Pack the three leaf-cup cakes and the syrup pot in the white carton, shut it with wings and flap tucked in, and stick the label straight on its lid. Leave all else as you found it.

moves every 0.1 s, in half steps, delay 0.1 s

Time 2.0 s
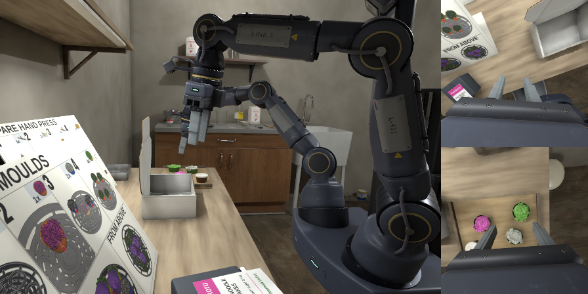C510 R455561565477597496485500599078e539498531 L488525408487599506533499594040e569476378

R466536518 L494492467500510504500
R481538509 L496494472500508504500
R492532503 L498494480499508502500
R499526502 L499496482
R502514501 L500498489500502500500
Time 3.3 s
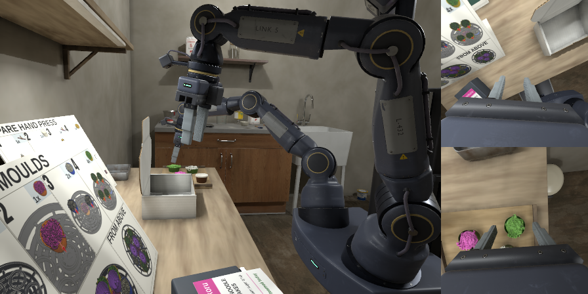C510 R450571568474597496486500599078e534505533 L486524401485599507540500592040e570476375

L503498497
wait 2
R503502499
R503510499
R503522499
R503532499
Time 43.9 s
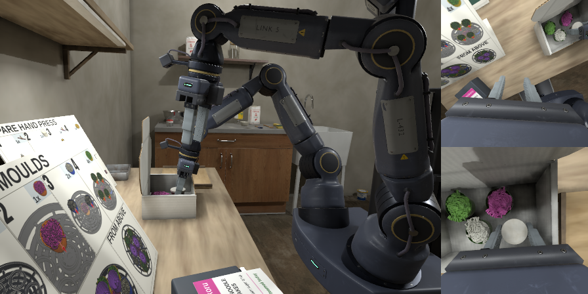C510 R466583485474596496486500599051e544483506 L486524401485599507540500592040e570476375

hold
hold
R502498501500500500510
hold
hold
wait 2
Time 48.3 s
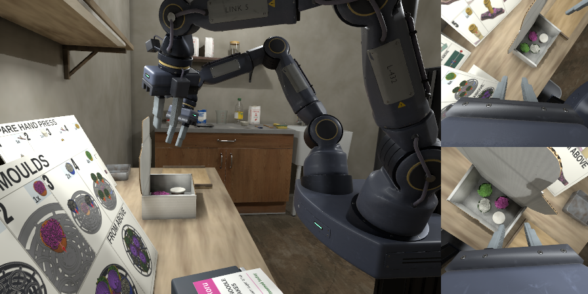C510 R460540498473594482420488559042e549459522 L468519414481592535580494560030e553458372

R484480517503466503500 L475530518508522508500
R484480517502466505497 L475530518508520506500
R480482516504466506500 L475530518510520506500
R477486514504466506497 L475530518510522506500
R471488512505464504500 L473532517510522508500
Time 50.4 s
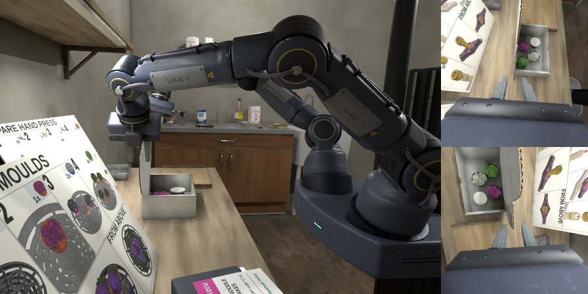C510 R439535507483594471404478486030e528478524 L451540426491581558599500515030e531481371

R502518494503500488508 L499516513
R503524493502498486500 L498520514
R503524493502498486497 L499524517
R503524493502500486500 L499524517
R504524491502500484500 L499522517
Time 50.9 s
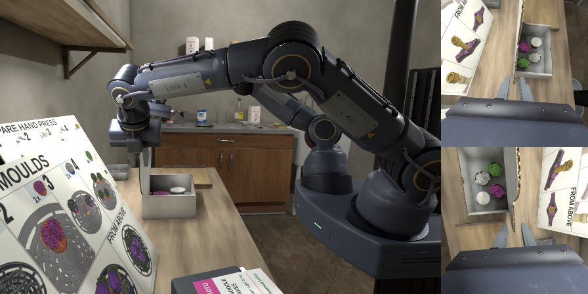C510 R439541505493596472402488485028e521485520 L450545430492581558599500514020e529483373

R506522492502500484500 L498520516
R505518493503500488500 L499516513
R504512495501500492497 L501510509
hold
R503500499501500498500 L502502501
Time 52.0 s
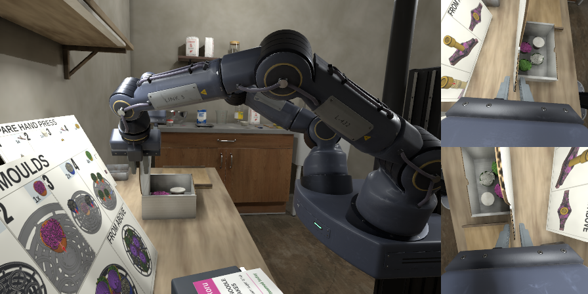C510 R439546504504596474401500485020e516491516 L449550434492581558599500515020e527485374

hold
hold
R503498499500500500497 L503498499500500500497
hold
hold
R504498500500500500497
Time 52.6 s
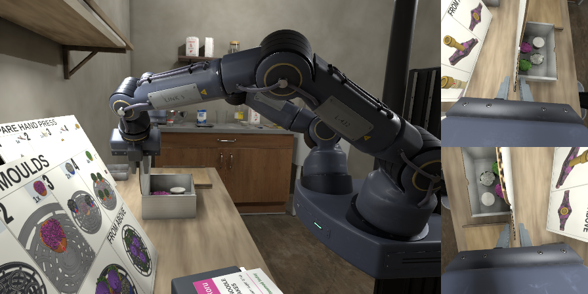C510 R439546504504596474401500485017e516491516 L449550434492581558599500515017e527485374

R504498500500500500497 L503498499500500500497
R503498499500500500497
R503498497500500500497 L503498499500500500497
R503500497500500500497
L503498499500500500497
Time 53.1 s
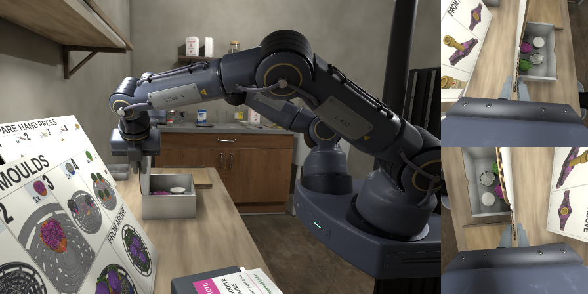C510 R439546504504596474401500485009e516491516 L449550434492581558599500515011e527485374

R503498499500500500497
L503500499500500500497
R503498499500500500497
hold
hold
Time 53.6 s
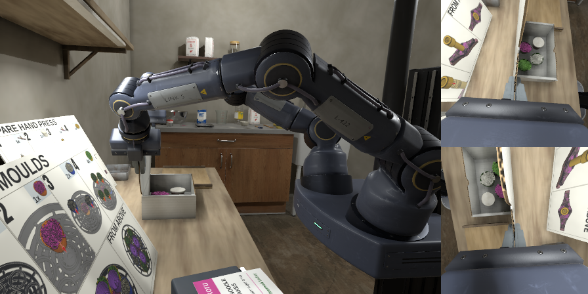C510 R439546504504596474401501485003e516492516 L449549434492581558599500515003e527485375

R504498500499500502507
L503500499502500501507
hold
R503498499500500500500
hold
hold
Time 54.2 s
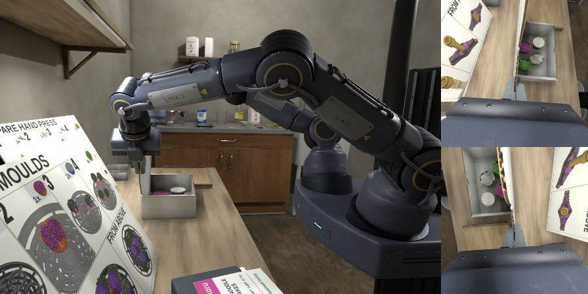C510 R439546504504596474401500485003e516491516 L449549434492581558599500515003e527485374

L503500499500500500500
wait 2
R504498500500504500500 L504500500500496500500
R505498498500510500500 L507500499500492500500
R507498499500516500500 L509498499500486500500
R509498499500520500500 L509498499500480500500
R512498498500524500500 L511498500500476500500
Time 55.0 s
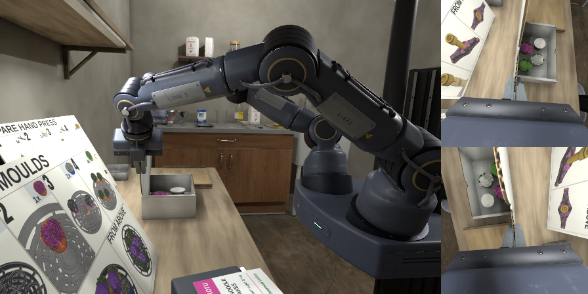C510 R440546504502596473400500493003e518488518 L450549434487581557598500522003e530481373

R512498498500528500500 L511498500500472500500
R513498499500530500500 L511498500500470500500
R513498499500530500500 L510498502500470500500
R513498499500532500500 L510498502500468500500
R512496496501532498500 L511498505501468498500
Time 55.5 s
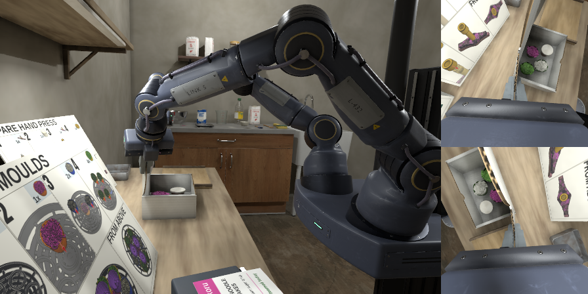C510 R443546504495596474402500518003e525480521 L452549434473581552589500546003e536473374

R512496496501532498500 L511498505501468498500
R513496495502532501500 L511498505500468500500
R513496495502532501500 L509500504500470500500
R511496494500532500500 L508500506498468499500
R509498493500532500500 L508500506498468499500
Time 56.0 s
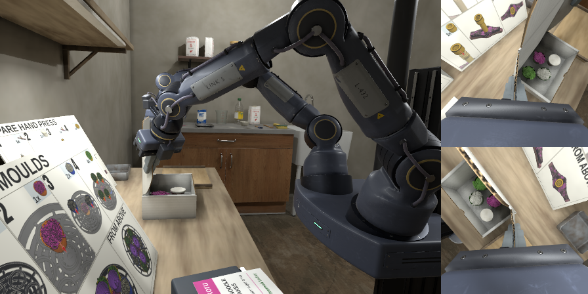C510 R445546503488596476411500545003e530474521 L454549436459580543573500569003e542465381

R509498493500532500500 L510500506498468499500
R512498492500532500500 L508500506498470499500
R509496493500530500500 L508500508500470500500
R509496493500530500500 L508500508500470500500
R509498493500532500500 L508498508500468500500
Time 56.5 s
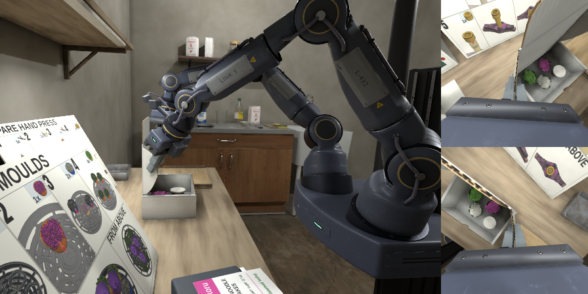C510 R447546502482596480426500568003e534469519 L456549438449581530551500586003e548460395

R510498491500532500500 L508500508501468498500
R510498491500532500500 L508500508501468498500
R509498489500530500500 L506500507500468500500
R506498490500532500500 L505500509500468500500
R507496488501532498500 L503500508500470500500
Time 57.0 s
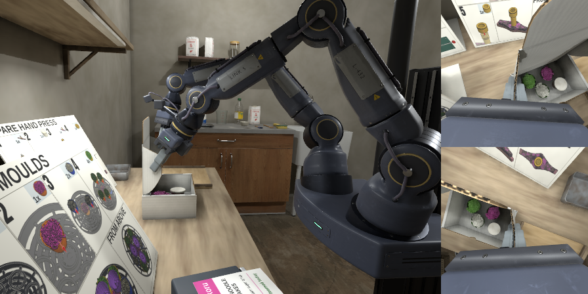C510 R449546500477596486448500585003e537464516 L457549440443581515525500597003e554459414

R505496487501532498500 L503500508500470500500
R505498487500530500500 L503500508500468500500
R505498489500530500500 L502500510500468500500
R506498490500530500500 L501500509500470500500
R505498489500530500500 L499500508500470500500
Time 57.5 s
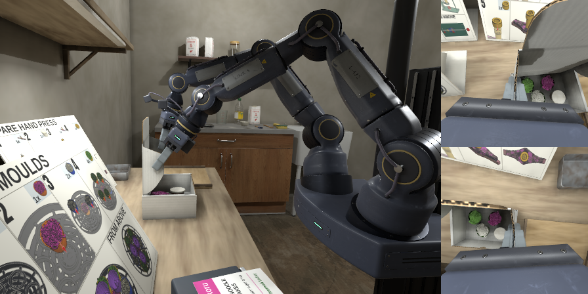C510 R450546497474596493474500596003e538462511 L458549443441581498497500600003e560464431

R505498489500528500500 L500500506500474500500
R504498491500524500500 L502500505500478500500
R503498493500516500500 L501500503500484500500
R504498495500512500500 L502500501500488500500
R504498495
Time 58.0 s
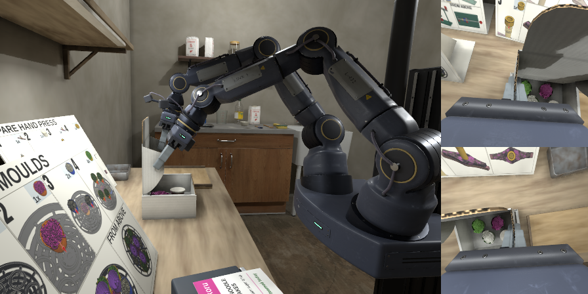C510 R450546495473596498494500600003e538461507 L457549444443581487477500597003e561470440

hold
hold
L501500498500498500500
hold
hold
hold
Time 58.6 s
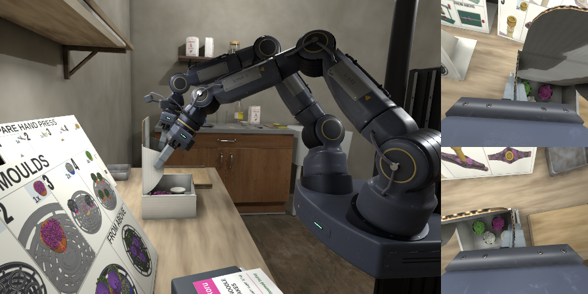C510 R450546495473596499496500600003e538460507 L457549445443581486475500597003e561470440

hold
hold
R502498496
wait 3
R503498497501500503500 L503502497499500502500
R505498498500500504500 L505502498500500506500
R507500499499500508500 L507504499499500508500
R511502500498500510500 L509504499498500510500
R513504501498500514500 L512506498496500514500
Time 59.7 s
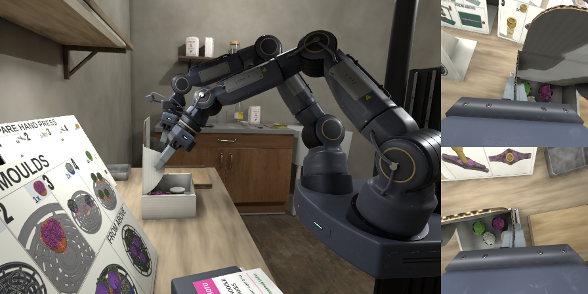C510 R451546495469595498496501600003e541459508 L458550445440578485475499597003e564470443

R515504500498500514500 L513506499498500516500
R517504501498500516500 L513508499498498516500
R517504501498500516500 L513508499497498518500
R515504500498500516500 L515508500497498518500
R514504502498500516500 L513508499498500516500
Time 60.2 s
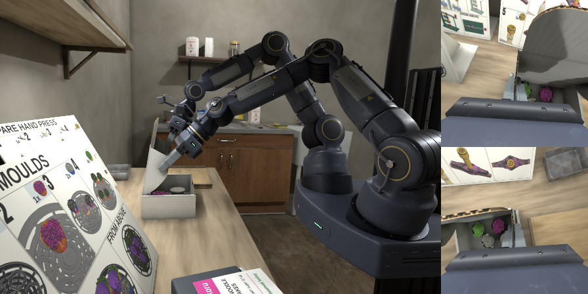C510 R454548495455589496495502600003e548455510 L460552445428568484476498597003e572475452

R514506502498502516500 L513510499498500516500
R514506502499502517500 L513510499497500518500
R515508500499502519500 L513510499497498518500
R515508500498500516500 L511510500497498518500
R513506499498500514500 L509508499498498516500
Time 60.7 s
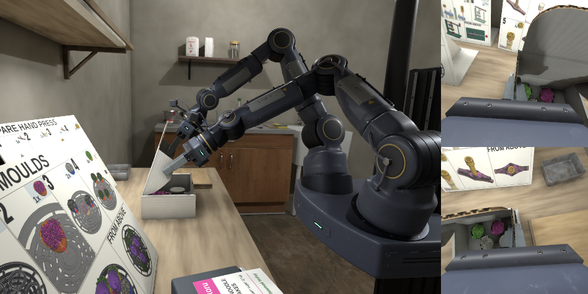C510 R458551496441581494495503600003e552453509 L463554445419555482476496597003e581485462

R510504498499500513500 L509508499499500513500
R508502497499500508500 L507506499498500510500
R507502499498500504500 L505504498500498506500
R505500498499500502500
L503502497499500502500
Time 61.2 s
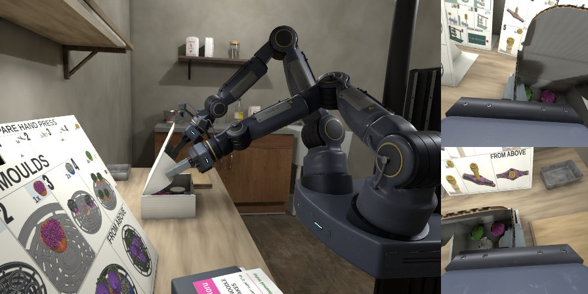C510 R459552496434575493494505600003e552452507 L464555446414548481476495597003e585493466

hold
hold
hold
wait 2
Le496496498
hold
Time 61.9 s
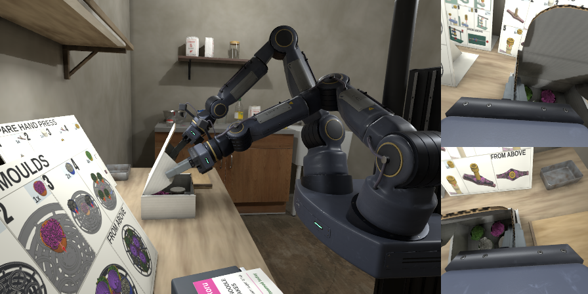C510 R459552496434575493494504600003e552452506 L464555446414547482477496597003e585492466

Le494492498
L503502499
Le495492496
hold
Le492488492
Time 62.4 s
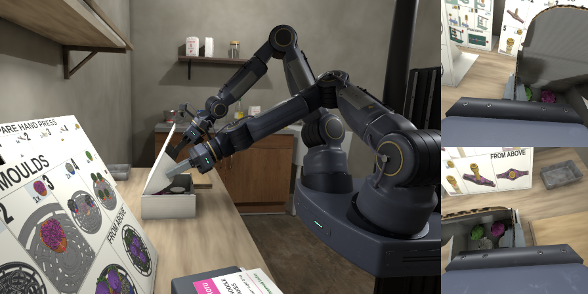C510 R459552496434575493495505600003e552451506 L464555446414547481477496597003e584490465

hold
Le489482489
hold
Le485476483
Le481470479
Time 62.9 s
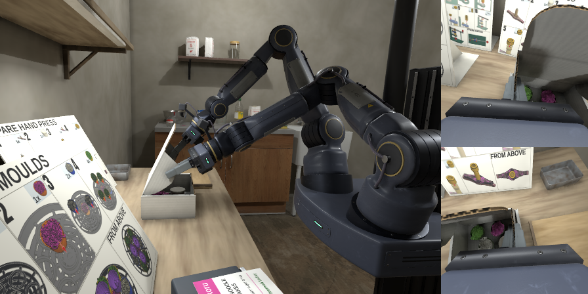C510 R459552496434575493494504600003e552451506 L464555446414547481477496597003e582487463

Le475462472
Le469456465
Le459448453
Le449442440
Le445446434
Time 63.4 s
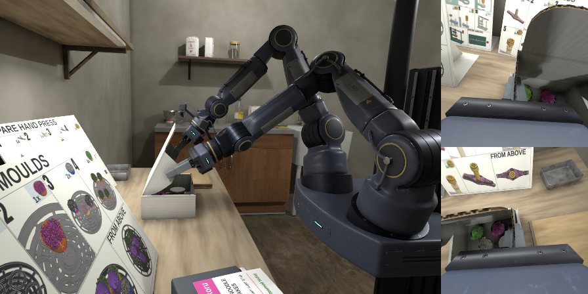C510 R459552496435575493494504600003e552451506 L464555446413546481477496597003e575476454

Le459464453
hold
hold
L503502499
hold
R503498497499500502500
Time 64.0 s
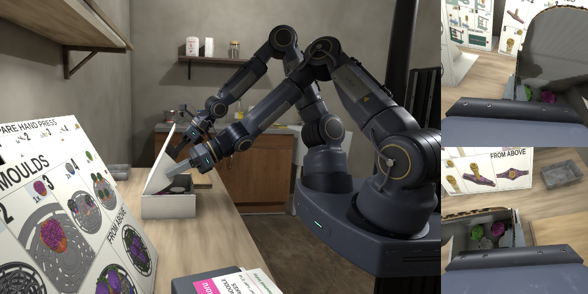C510 R459552496435575493495504600003e552451507 L464555446413546481477496597003e570472448

R505500498498500504500 L504504500502500501500
R504502500500500506500 L506504500500500504500
R504504500499500508500 L506506500500500506500
R505506498498500510500 L507506499499500508500
R509506499499500513500 L507508499500500511500
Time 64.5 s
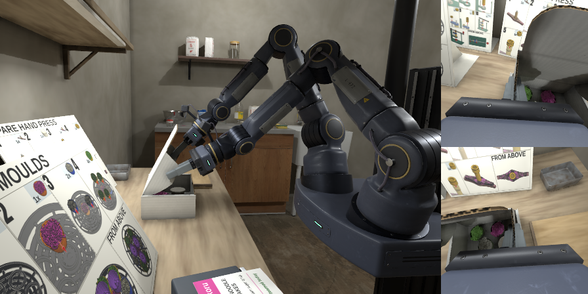C510 R460553496430571492494505600003e551451504 L465556446411542481477495597003e572475452

R510508498499500513500e489500465 L509510499499498513500
R510508498499500513500 L509510499498498514500
R510510498498500514500 L509512499498500514500
R509510499498500514500 L509512499498500514500
R509510499498500514500 L507512499499500513500
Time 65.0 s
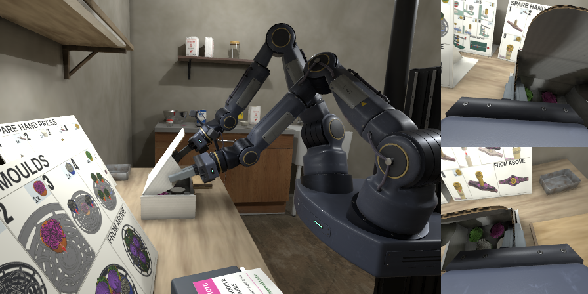C510 R462556496422561491493506600003e547452496 L466558446407529480478494597003e573482458

R509508499499500513500 L507514499499500513500e472510495
R509508499497500512500 L507512499499500513500e450494475
R507508499497500512500 L506512500500500511500e446492469
R507506499498502510500 L504510500499500508500e456498475
R505504498500500506500 L504506500500500506500e466500482
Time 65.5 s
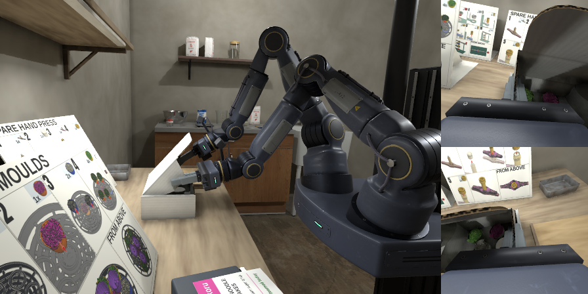C510 R463558497415552490493507599003e542455494 L468561446404518480478493597003e565483454

R503502499500500504500 L503504499
hold
hold
R503498497500500500540
R503498497500500500540
R503498499500500500540
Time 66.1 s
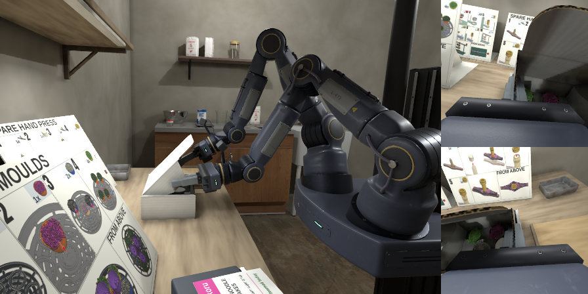C510 R463559497414550490493507599010e541456493 L468561446403517480479493597003e563483453

R503498499500500500540
R503498499500500500530
hold
R501498498
hold
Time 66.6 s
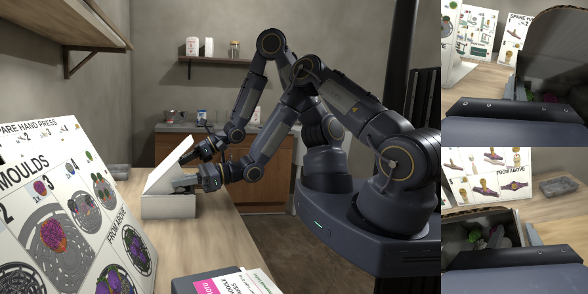C510 R463559497414550490492507599047e541456493 L468561446403517480479493597003e563483453

hold
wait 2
Re503500529
Re509500556
Re511502567 Le493500495
Re511504563
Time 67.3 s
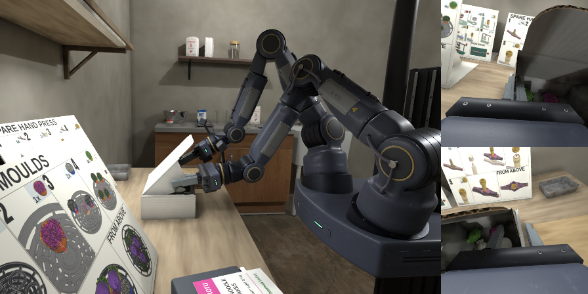C510 R463559497414550490493507599047e542456502 L468561446403517480479493597003e563483453

Re510506560
Re509510556
Re509512556
R503498499500500500500e508514553
Re507514551
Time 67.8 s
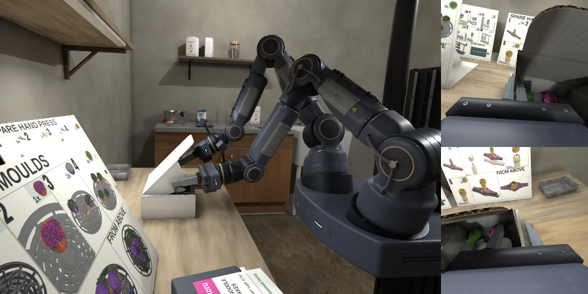C510 R463559497414550490493507599047e545459517 L468561446403517480479493597003e562482453

Re509518551
Re509520551
Re508522549
Re508524549
Re508526549
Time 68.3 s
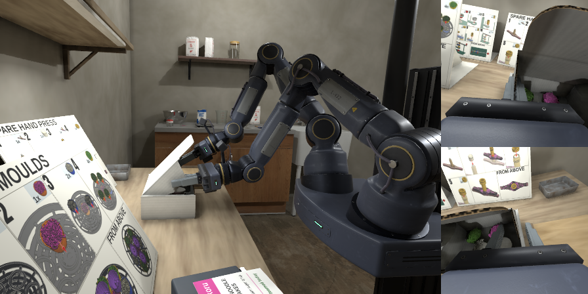C510 R464559497414550490493507599047e547463529 L468561446403517480479493597003e562482453

Re508530549
Re508532549
Re510536550
R502498496e510538550
R505496498e511532541
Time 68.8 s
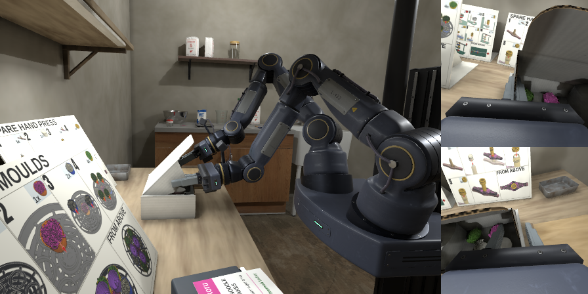C510 R464559497414550490493507599047e549471542 L468561446403517480479493597003e562482453

R513490499
R526482500
R539476501 L503500499500500500500
R543470507503496499500
R539464516509486495500
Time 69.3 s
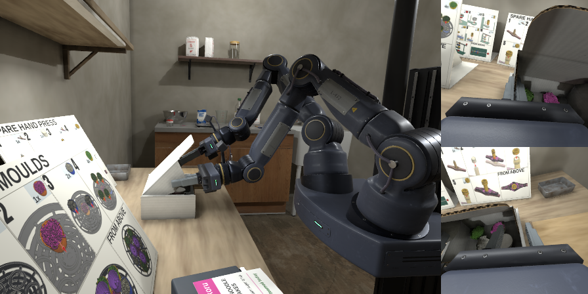C510 R470554498414551490492507599047e557467543 L468561446403516480479493597003e562483453

R529462519513478490500
R516466520516474487500
R507470520519472486500
R504472521518470488500
R503472523518470488500
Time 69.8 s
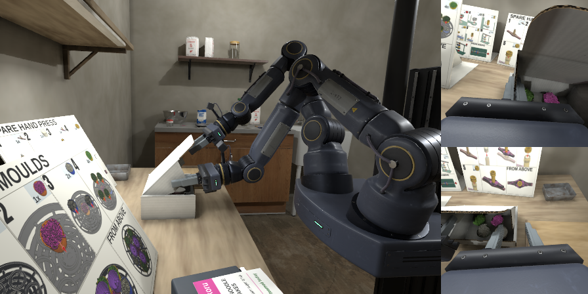C510 R474546503424561479469494595047e572457536 L468561446403516480479493597003e562483453

R503474523518472488500
R504472521519472486500
R505472519519472486500
R505470519518470488500
R505470515518470488500e500496494
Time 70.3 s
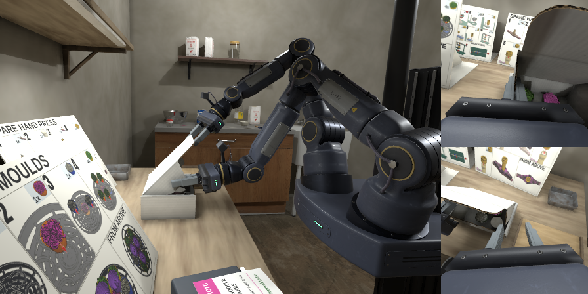C510 R475539509438573472445485582047e577455535 L468561446403516480479493597003e562483453

R504472510516472487500
R503472503518472488500
R500474496519472486500
R496472483519470486500
R494474474518472488500 L501500498
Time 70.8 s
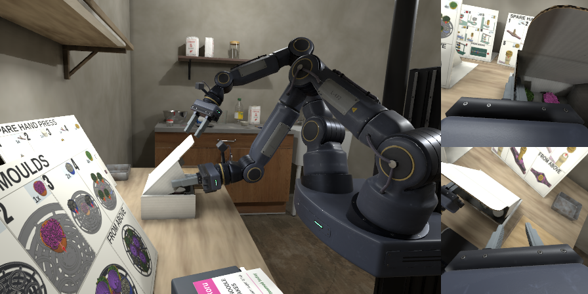C510 R474533509455584471424481562047e574456535 L468561446403516480479493597003e562483453

R492474468518472488500
R489476463518472488500
R486474460519472486500
R486474460518472488500
R487474458518472488500
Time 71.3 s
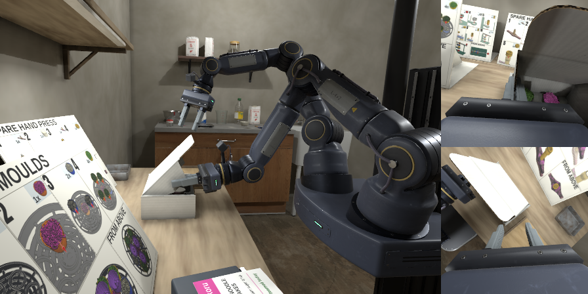C510 R471526501472593476409482537047e562459536 L468561446403516480479493597003e562483453

R488476456518470488500
R489480454519470486500
R490486452518472488500
R492492447518472488500
R495500439518470488500
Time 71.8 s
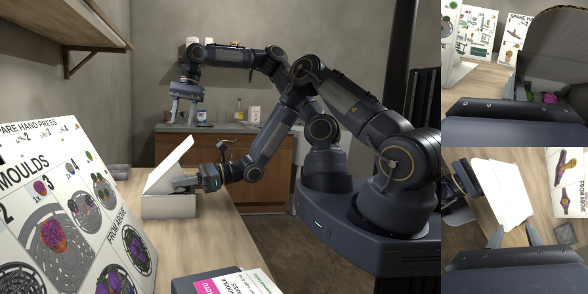C510 R468522489488598486401489510047e546464530 L468561446403516480479493597003e562483453

R498512432518472488500
R500522433515474489500
R501526440513478490500
R501530455511484494500
R503534471506490496500
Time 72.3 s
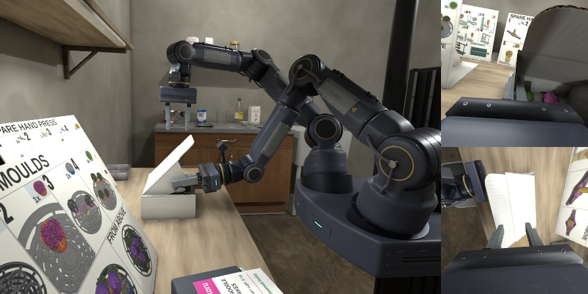C510 R467528474499600498401499488047e533470520 L468561446403516480479493597003e562483453

R504532484503496497500e482518497
R503528493
R502518496
R501508498
hold
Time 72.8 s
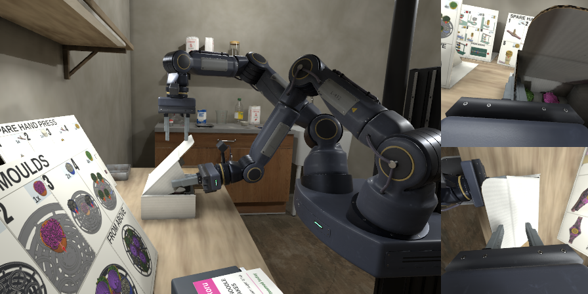C510 R468534472500600499401500486047e530472519 L468561446403516480479493597003e562483453

hold
hold
R503502497
R503508497
R505508498
R507506499
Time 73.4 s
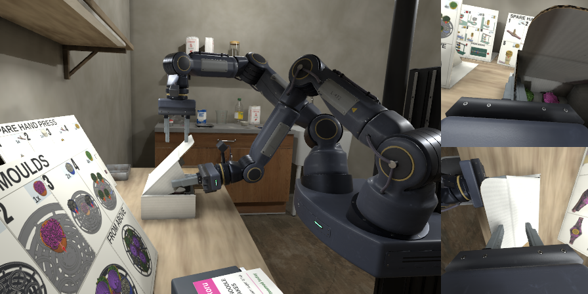C510 R468536472500600499401500486047e530473520 L468561446403516480479493597003e562483453

R511506500
R512510498
R511512500
R509512499
R509514499
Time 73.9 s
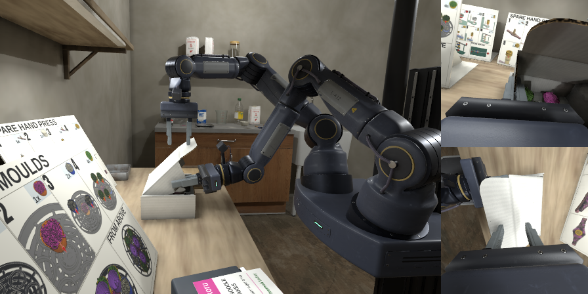C510 R470538472501600499401500486047e531472521 L468562446403516480479493597003e562483453

R507516499
R507518499
R505520498
R503520499
R501518498
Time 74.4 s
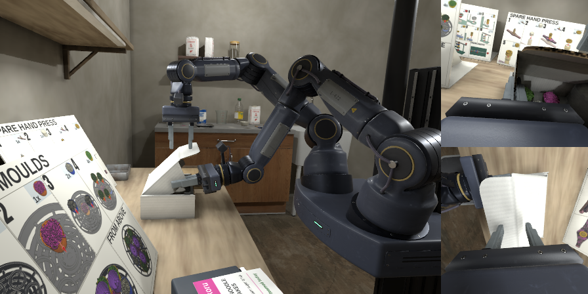C510 R471541472501600500401501486047e531472521 L468562446403517480479493597003e562483453

R499516497
R499514497
R499510497
R499508497
hold
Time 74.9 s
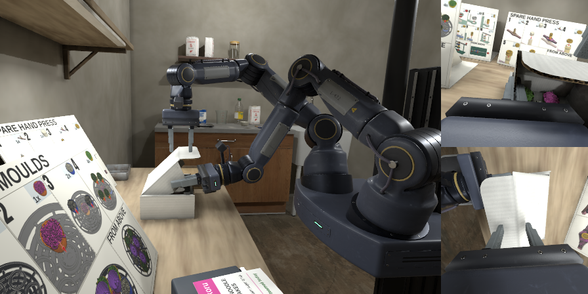C510 R471543472501600500401501486048e530473521 L467562446404517480479493597003e562483453

hold
R499506497 L504496500
hold
hold
hold
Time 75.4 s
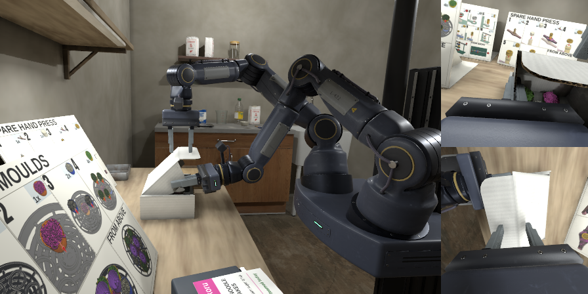C510 R471543472501600500401501485048e530473521 L468562446404517480478493597003e562483453

R499508497
R501510498
R501512498
R499512497
R497514497
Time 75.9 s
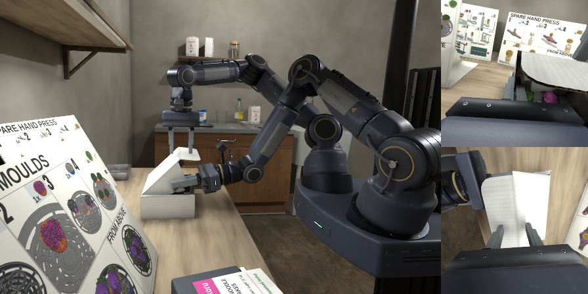C510 R471544472501600500401501485047e530473522 L468562446404517480478493597003e562483453

R494516498
R494518498
R492520499
R488522497
R488524497
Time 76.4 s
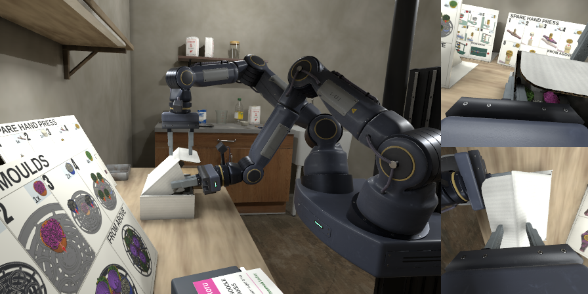C510 R470545472503600500401503485049e529474521 L467562446403516479478494597003e562484453

R490524498500500506500
R490524498 L507492505503502497500
R488524497
R488524497500500506507
R490524498
